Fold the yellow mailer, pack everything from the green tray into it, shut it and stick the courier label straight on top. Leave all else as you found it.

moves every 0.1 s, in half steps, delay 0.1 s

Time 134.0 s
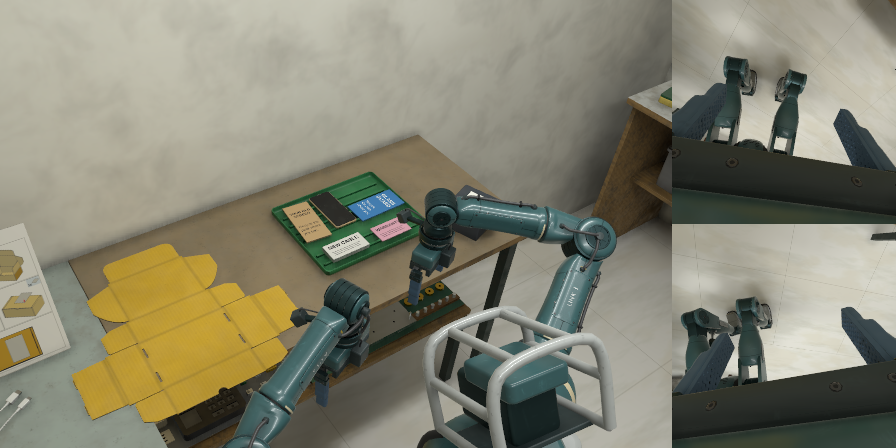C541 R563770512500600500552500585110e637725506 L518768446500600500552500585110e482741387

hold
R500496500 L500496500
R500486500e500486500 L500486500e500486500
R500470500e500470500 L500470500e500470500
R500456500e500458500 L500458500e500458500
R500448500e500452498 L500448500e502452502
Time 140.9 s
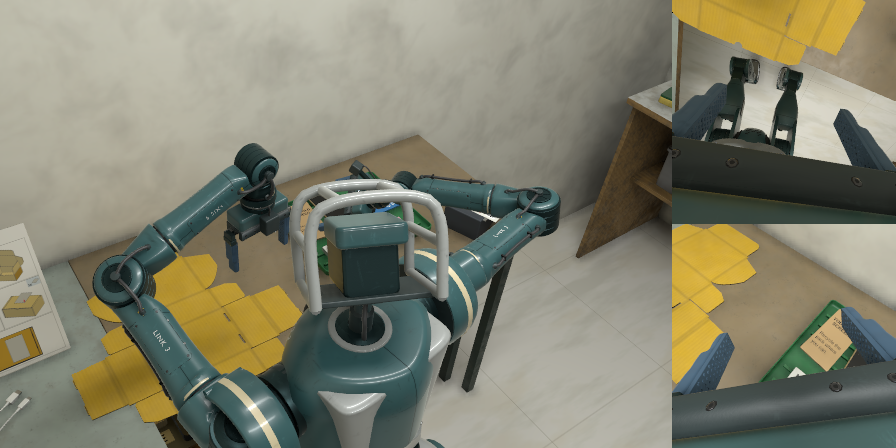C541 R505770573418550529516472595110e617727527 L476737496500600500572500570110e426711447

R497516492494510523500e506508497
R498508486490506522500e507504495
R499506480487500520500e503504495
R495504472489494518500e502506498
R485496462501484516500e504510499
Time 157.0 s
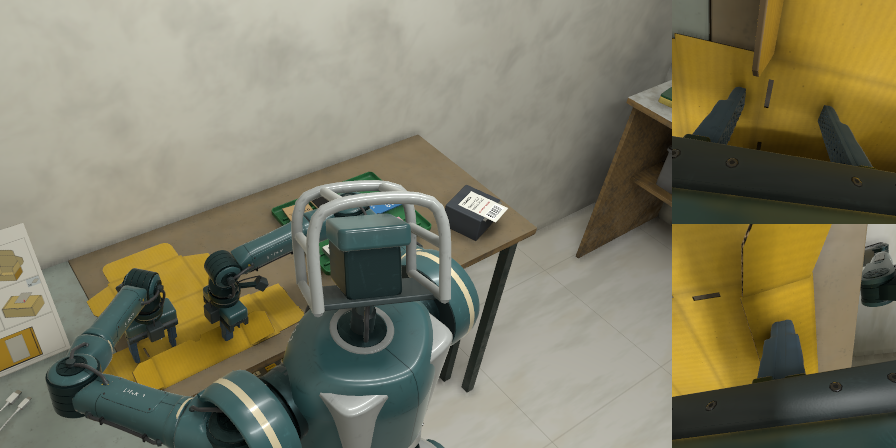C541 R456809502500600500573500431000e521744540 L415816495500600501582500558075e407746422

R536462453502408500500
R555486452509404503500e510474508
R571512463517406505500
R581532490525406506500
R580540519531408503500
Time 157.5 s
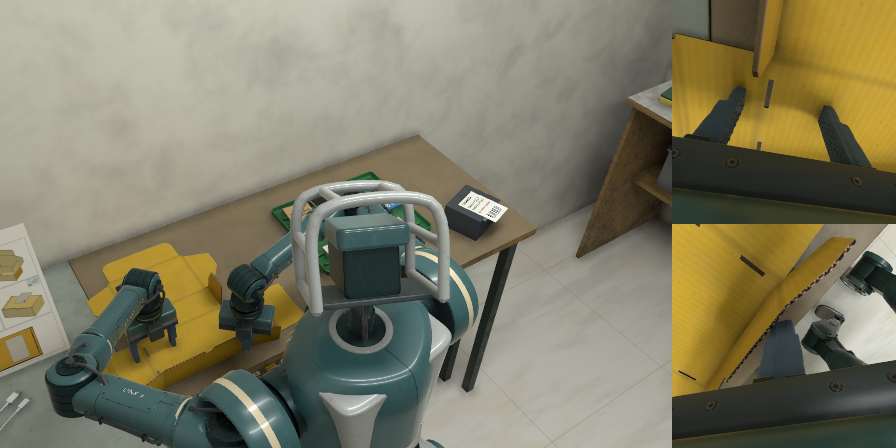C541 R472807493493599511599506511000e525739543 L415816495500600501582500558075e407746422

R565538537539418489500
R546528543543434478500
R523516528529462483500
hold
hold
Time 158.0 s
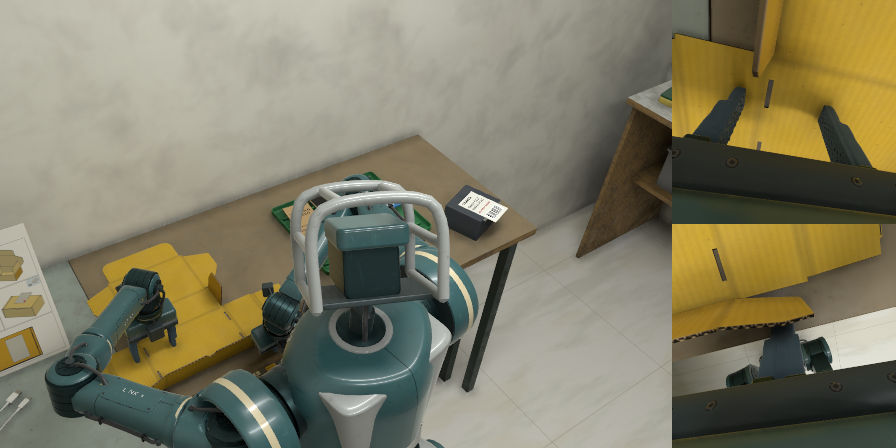C541 R483813500492594533582487556000e524736542 L415816495500600501582500558075e407746422

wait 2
R498502502500500500500
R496504513499498504500
R495506531494496513500
R491504542487494520500
R485500541484494523500
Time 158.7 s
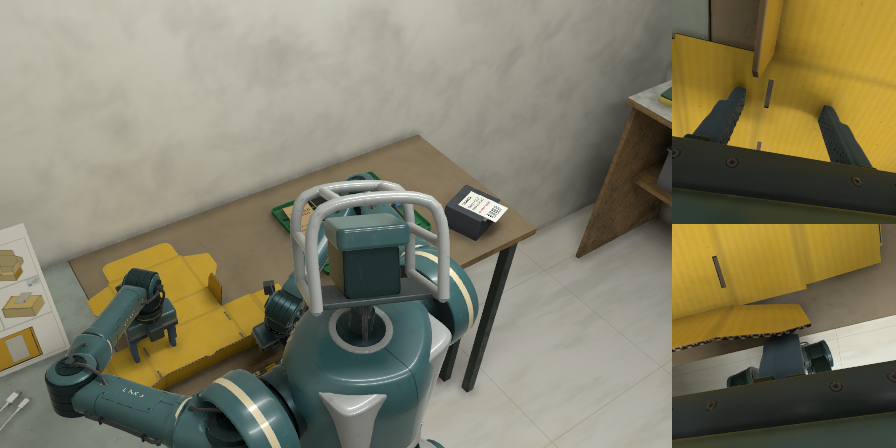C541 R483814504486594530582494557000e533735546 L415816495500600501582500558075e407746422

R478498534479494520500
R471498529474496517500
R466498526471496511500
R461498523468494505500
R454496518466494502500e513492502
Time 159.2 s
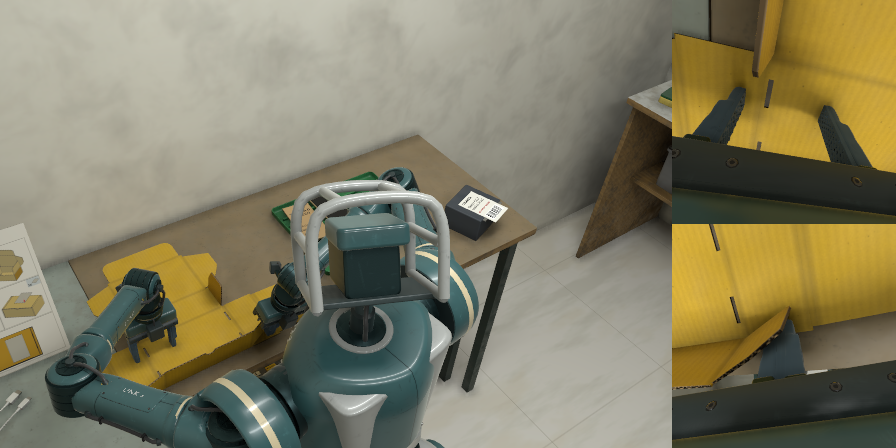C541 R476813512471595508578519559000e549735551 L415816495500600501582500558075e407746422

R449494509467496496500
R451496496473496484500
R453500488479496475500
R460504481491498471500
R467510475505498469500
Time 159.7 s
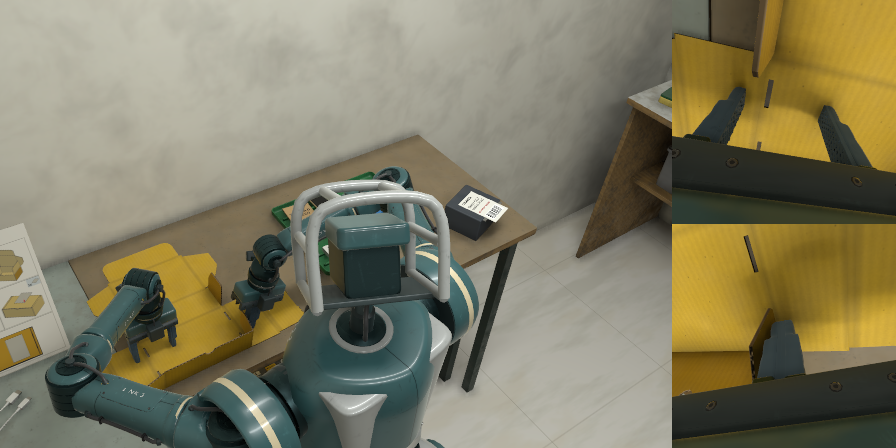C541 R464812512483597483579523557000e537735548 L415816495500600501582500558075e407746422

R472512470516500473500
R478512467521500482500
R486512468521500490500
R495512468516500497500
R499510472508500501500
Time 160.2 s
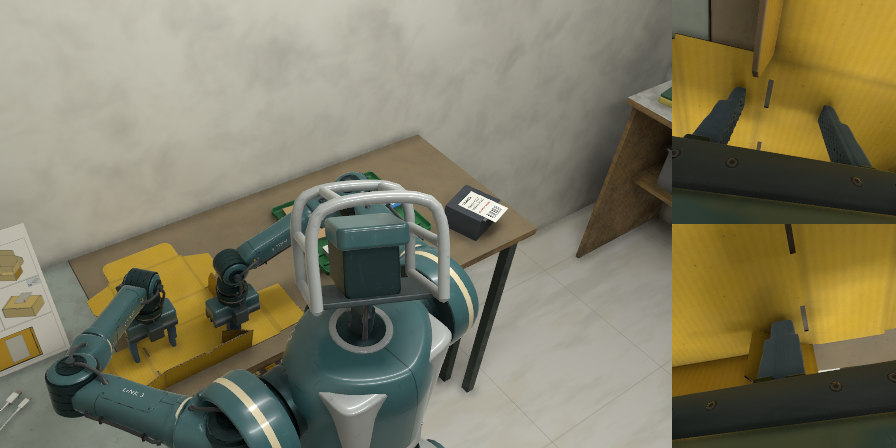C541 R459814504501600497581501558000e519733539 L415816495500600501582500558075e407746422

R502506479
R502504487
hold
R492500501
R481496509
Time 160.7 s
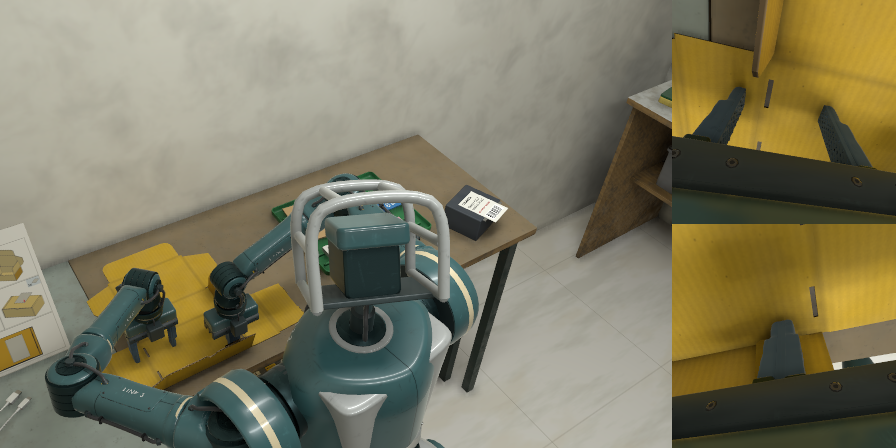C541 R459815500500600500581500558000e517733538 L415816495500600501582500558075e407746422

R467494522500500500540
R457496534500500500540
R455498542500500500540
R459502546500500500540
R470510538500500500533
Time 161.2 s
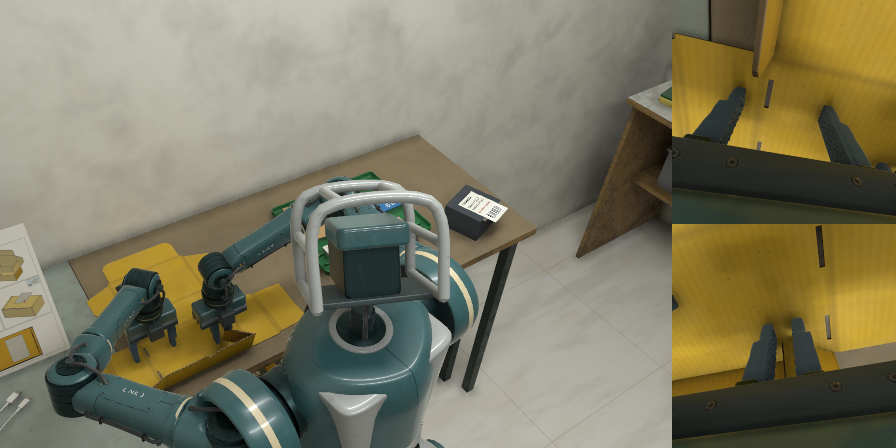C541 R450813507501600500581500558026e514734536 L415816495500600501582500558075e407746422

R485520519
R495526505
R496530501
R496530501
hold
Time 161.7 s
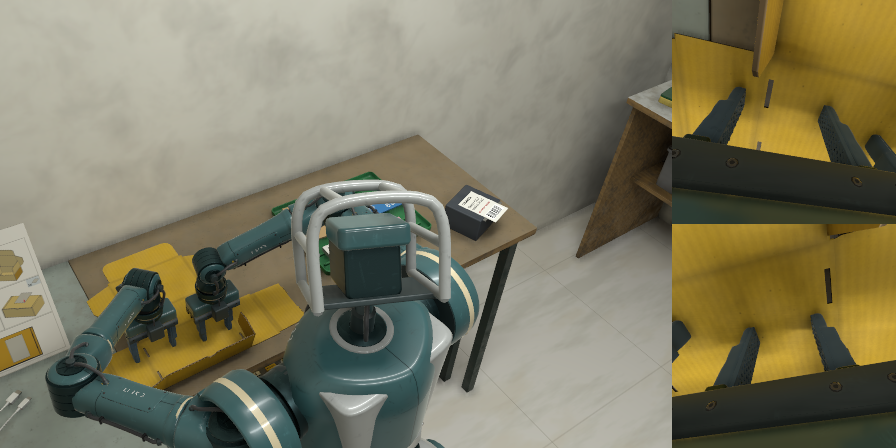C541 R447816511500600500581500559054e513737535 L415816495500600501582500558075e407746422

hold
L499502496498500498490
L492484491498500498460
L473468474500500500460
L453468451502500500460
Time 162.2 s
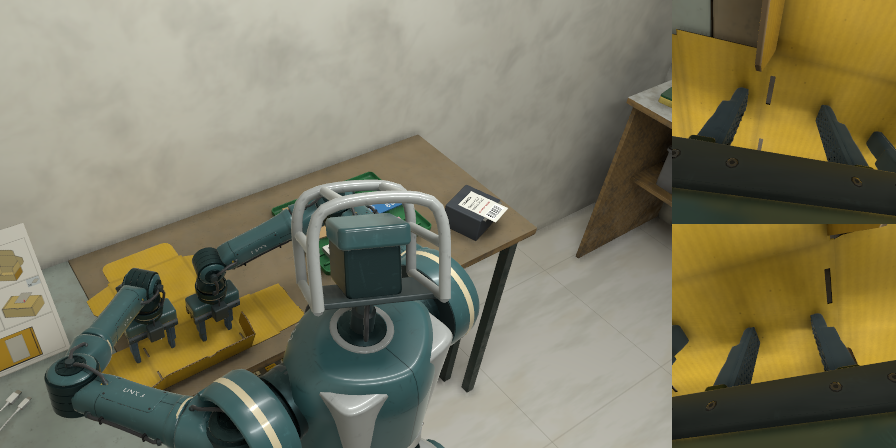C541 R447816511500600500581500559054e513737535 L415813494500600500582500558061e405744419

L437484430507500503460
L433500418512498508460
L446508402514498512461
L467512392516500511500
L499510391519500513500
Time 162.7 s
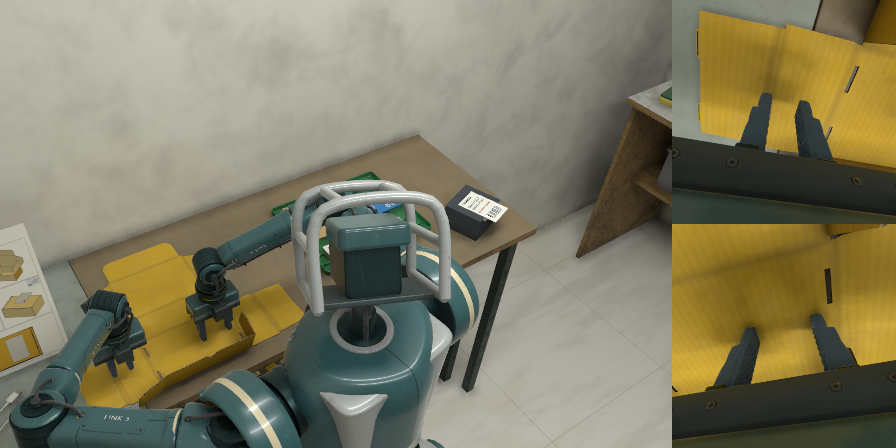C541 R447816511500600500581500559054e513736535 L401811471493599510581500558016e401742389

L530508395519500513500
L565506418516500511500
L586508448512500510500
L588516505499498516500e489516541
L574520550489496520500e470528619
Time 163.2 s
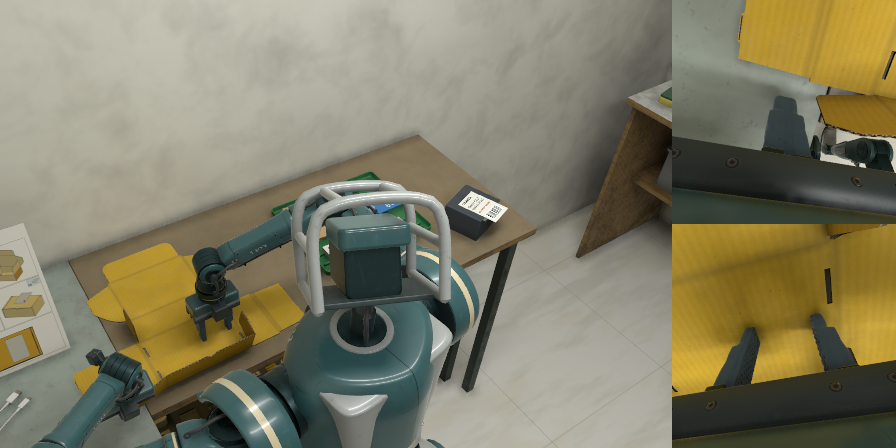C541 R447816511500600500581500559054e513737535 L415812450481595524581501559000e405742370

L528512558498500511500
L486506537511502492500
L464502525515504479500
L468500528514506475500
L476498535512504474500
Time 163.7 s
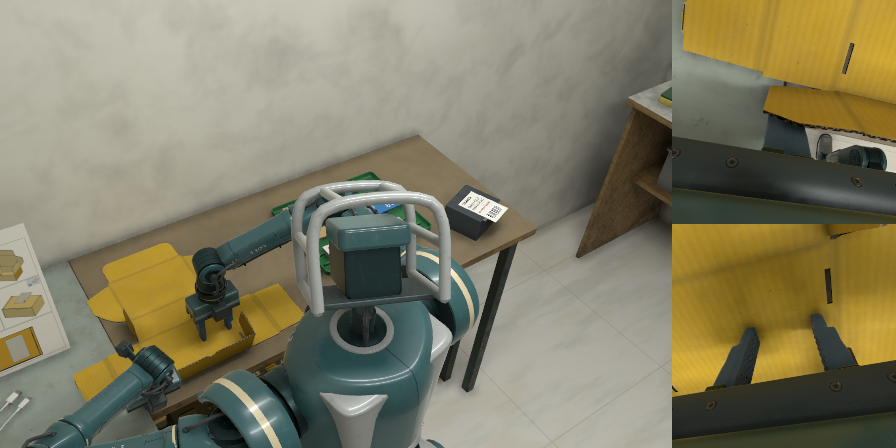C541 R447816511500600500581500559054e513737535 L418814461483594528582498558000e403744376

L482496536507504470500
L487494543498506468500
L494494550492506467500
L505498552486504468500
L513500549481504473500
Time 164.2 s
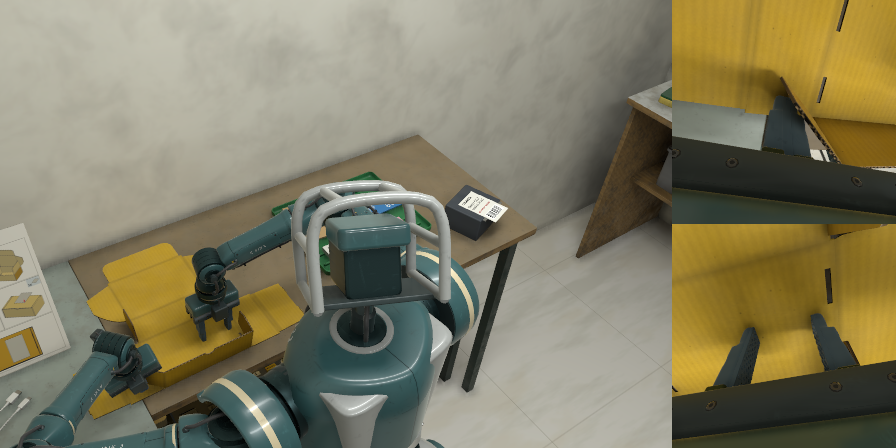C541 R447816511500600500581500558054e513737535 L415812471511595528580475554000e402744385

L519502541475504482500
L524504534470504493500
L529510527471502507500
L532514519475502519500e507482578
L534516510484500525500e508486557
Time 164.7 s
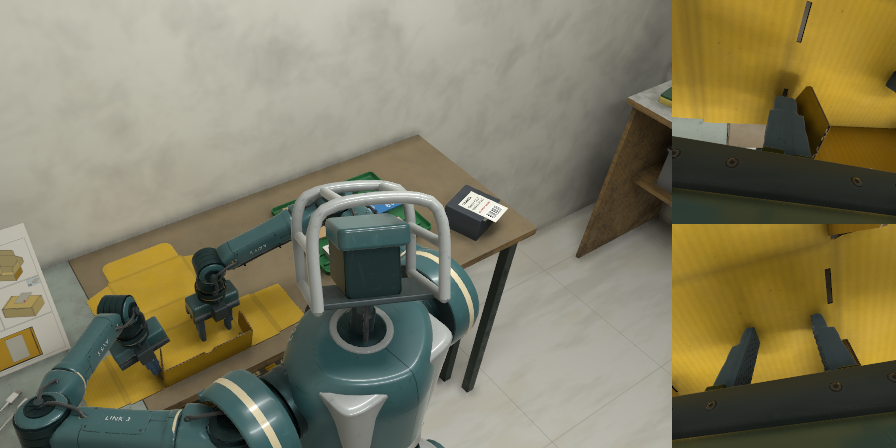C541 R447816511500600500581500558054e513737535 L422813481518598504580483558000e402743408

L535514504492500526500e507490537
L532514496499500518500
L528510495502500512500
L519506493
L507502495
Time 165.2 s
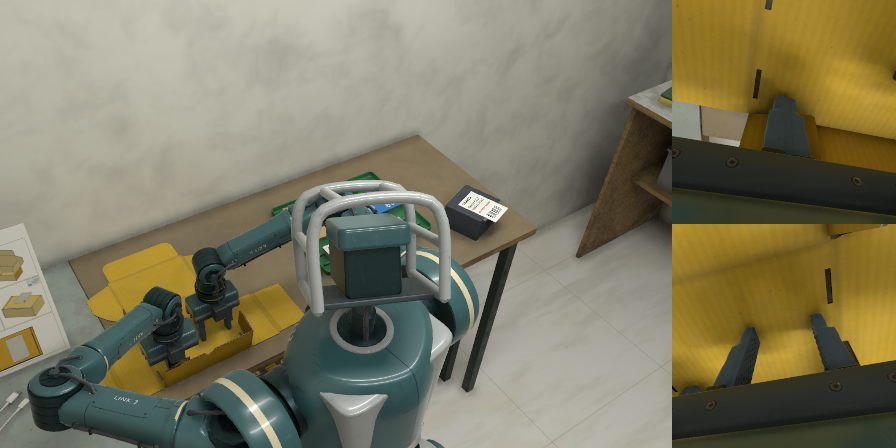C541 R447816511500600500581500558054e513737535 L431815480500600500581500558000e403741413

L483498505498500490500
L458496513498500478500
L440490504511500468500
L437488489521494470500
L423488491505468503500
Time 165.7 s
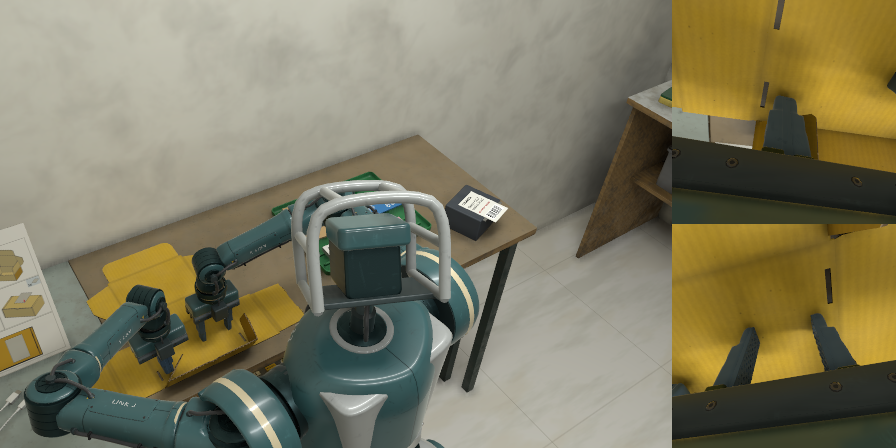C541 R447816511500600500581500558054e513737535 L423813481516599505580484558000e402743403

L412488507481440532500
L416488529477416528500
L422492544488402512540
L434498552496398503540
L445502558500398500540
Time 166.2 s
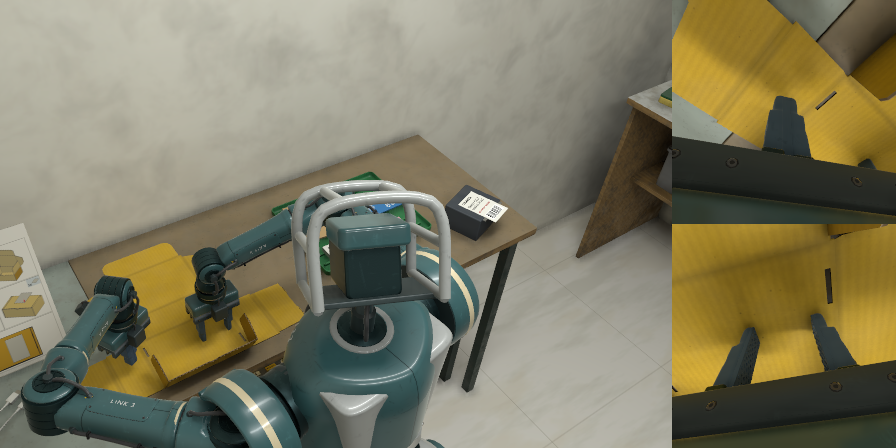C541 R447816511500600500581500558054e513737535 L402809486500600500527500596004e404740414

L457506556500404500540
L468508550500414500540
L478508547500426502540
L487508543500442502540
L493508528500466500540
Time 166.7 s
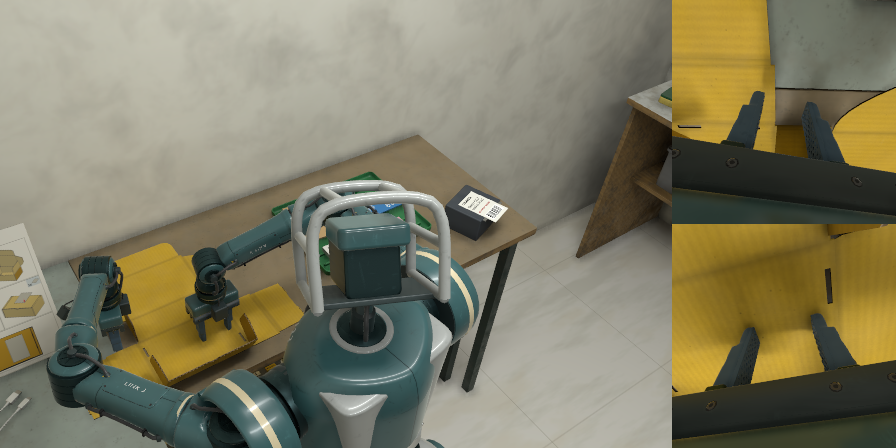C541 R447816511500600500581500558054e513737535 L394810499500600500450500586049e409742428

L496506511500488500540
L496504501500500500533
hold
hold
L496504503500500500500
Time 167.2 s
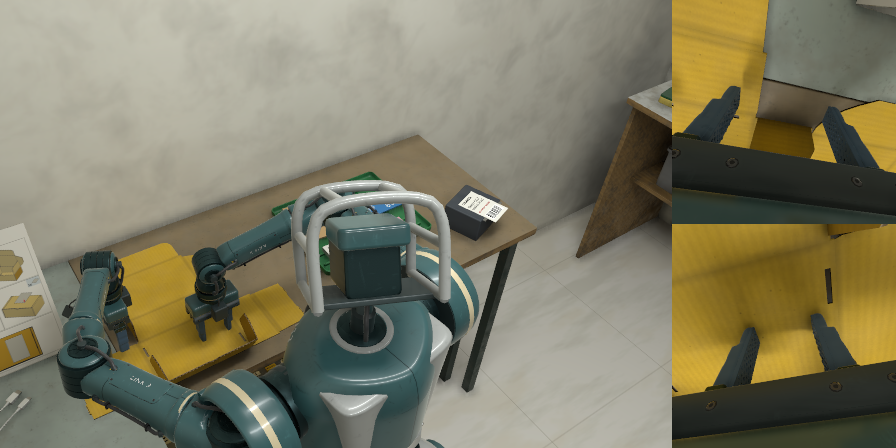C541 R447816511500600500581500558054e513737535 L393810501500600500442500581094e410743429

hold
L509504507500500500513
L533504515
L542504517
L535504512e502492502
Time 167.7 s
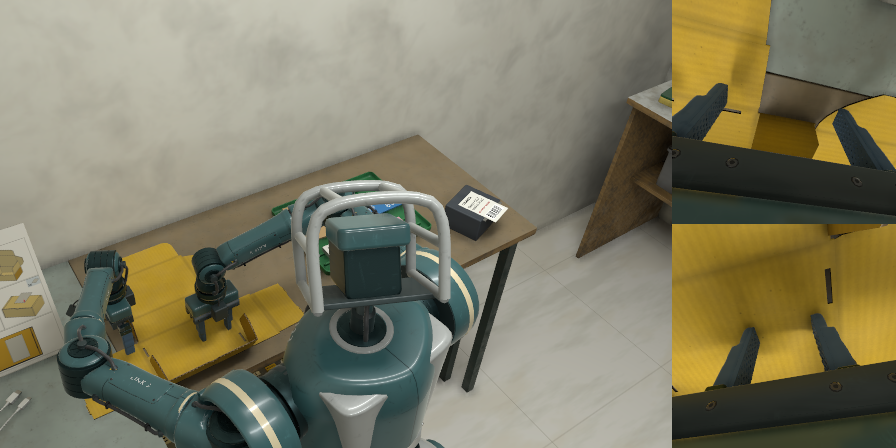C541 R447816511500600500581500558054e513737535 L398810503500600500442499581108e410743430

L523500504
L515496495
L508490488
L509484484
L513476480495500495500
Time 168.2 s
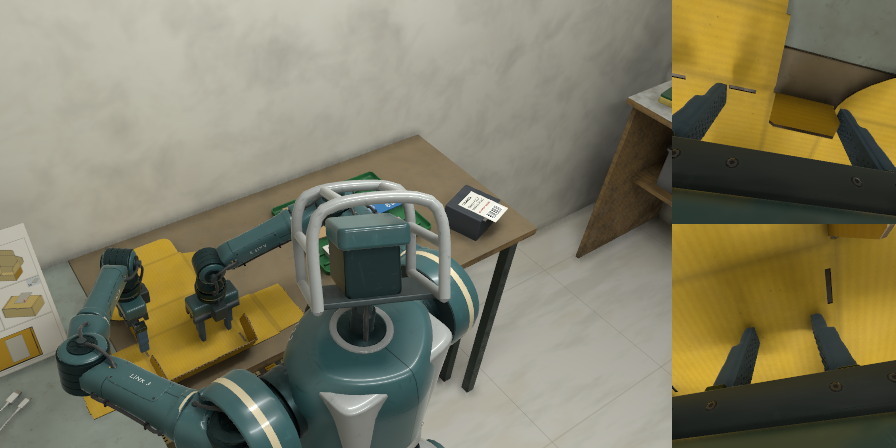C541 R447816511500600500581500559054e513736535 L403808502499600501442498581110e408740428

L516468477488500490500
L518468475481500487500
L520470472479502485500
L521476470484502489500
L521486468
